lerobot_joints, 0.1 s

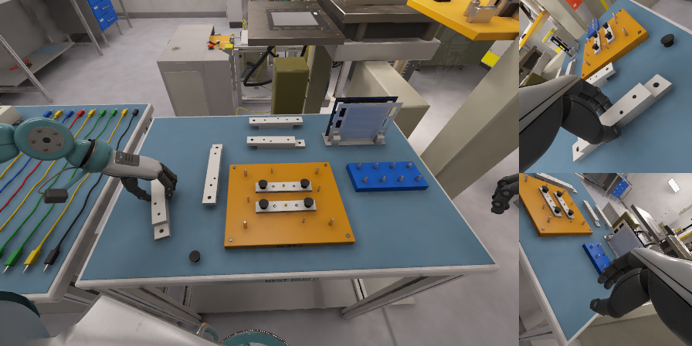R joints 95 85 -78 118 102 -58 -14, 451 -322 137, 3 3 -100, 71 71 4, 29, tips 15 25 124, 23 68 125, 6 69 125. L joints 58 99 -70 127 107 -36 -39, 363 342 23, 1 -2 -100, -60 80 -2, 28, tips 15 -25 125, 24 -67 126, 6 -67 126. Torso joints 256. Base. Head 18 50. Camera 162 24 446, 61 20 -77, 31 -95 0
{"right_j1.pos": 94.8, "right_j2.pos": 85.0, "right_j3.pos": -77.9, "right_j4.pos": 118.0, "right_j5.pos": 101.8, "right_j6.pos": -58.3, "right_j7.pos": -13.9, "right_grip.pos": 30, "right_thumb_x.pos": 14.9, "right_thumb_y.pos": 24.5, "right_thumb_z.pos": 124.5, "right_index_x.pos": 23.4, "right_index_y.pos": 68.4, "right_index_z.pos": 125.3, "right_middle_x.pos": 6.5, "right_middle_y.pos": 68.7, "right_middle_z.pos": 125.3, "left_j1.pos": 58.5, "left_j2.pos": 99.5, "left_j3.pos": -69.9, "left_j4.pos": 126.7, "left_j5.pos": 106.8, "left_j6.pos": -36.1, "left_j7.pos": -38.7, "left_grip.pos": 29, "left_thumb_x.pos": 15.0, "left_thumb_y.pos": -24.6, "left_thumb_z.pos": 124.7, "left_index_x.pos": 23.7, "left_index_y.pos": -67.2, "left_index_z.pos": 125.8, "left_middle_x.pos": 6.0, "left_middle_y.pos": -67.4, "left_middle_z.pos": 126.4, "t1.pos": 255.9, "forward.pos": 0.0, "left.pos": 0.0, "turn_left.pos": 0.0, "pan.pos": 17.9, "tilt.pos": 49.9}

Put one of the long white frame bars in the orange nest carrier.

{"right_j1.pos": 94.8, "right_j2.pos": 85.0, "right_j3.pos": -77.9, "right_j4.pos": 118.0, "right_j5.pos": 101.8, "right_j6.pos": -58.3, "right_j7.pos": -13.9, "right_grip.pos": 30, "right_thumb_x.pos": 15.0, "right_thumb_y.pos": 24.3, "right_thumb_z.pos": 124.4, "right_index_x.pos": 23.4, "right_index_y.pos": 67.9, "right_index_z.pos": 125.3, "right_middle_x.pos": 6.4, "right_middle_y.pos": 68.5, "right_middle_z.pos": 125.3, "left_j1.pos": 58.5, "left_j2.pos": 99.5, "left_j3.pos": -69.9, "left_j4.pos": 126.8, "left_j5.pos": 106.8, "left_j6.pos": -36.1, "left_j7.pos": -38.7, "left_grip.pos": 10, "left_thumb_x.pos": 17.0, "left_thumb_y.pos": -45.4, "left_thumb_z.pos": 118.7, "left_index_x.pos": 22.8, "left_index_y.pos": -59.2, "left_index_z.pos": 122.6, "left_middle_x.pos": 6.0, "left_middle_y.pos": -57.1, "left_middle_z.pos": 121.8, "t1.pos": 255.9, "forward.pos": 0.0, "left.pos": 0.1, "turn_left.pos": 0.0, "pan.pos": 17.9, "tilt.pos": 49.9}
